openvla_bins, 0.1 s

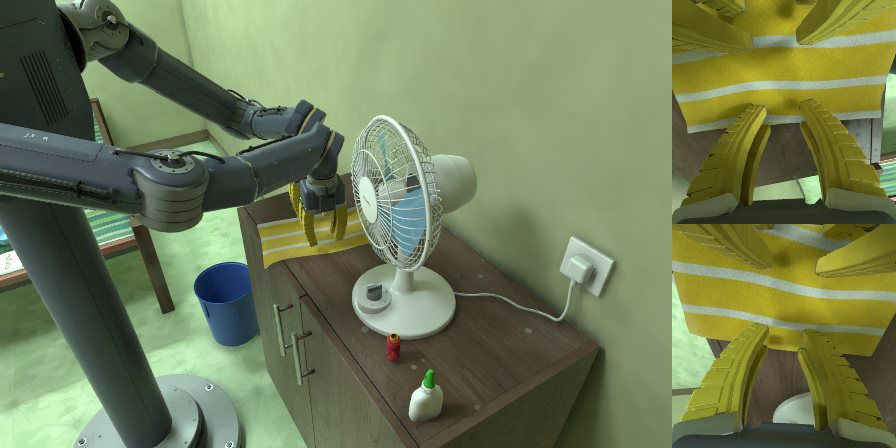R -28 29 1082, 1 77 64, 95 -20 23, 41. L -58 -28 1163, 5 85 53, -96 19 -22, 41. Camera 1485, -3 -81 -58

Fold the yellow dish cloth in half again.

129 131 130 129 129 129 93 129 131 131 128 129 129 93
